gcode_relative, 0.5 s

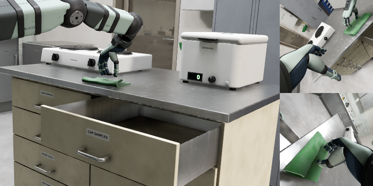R 632 -189 201, 7 -1 -100, 0 100 -1, 44, tips 12 11 105, 18 68 105, 3 67 105, -10 68 102. L 460 34 338, 0 0 -100, -100 0 0, 81, tips 13 10 103, 18 -89 104, 3 -89 105, -11 -90 102. Camera -292 -1030 388, 78 59 -20, 61 -79 5

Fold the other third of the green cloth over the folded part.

T1 G91 G1 X3.4 Y5.9 Z-24.8 A0.0 B0.0 C0.0 S44.0
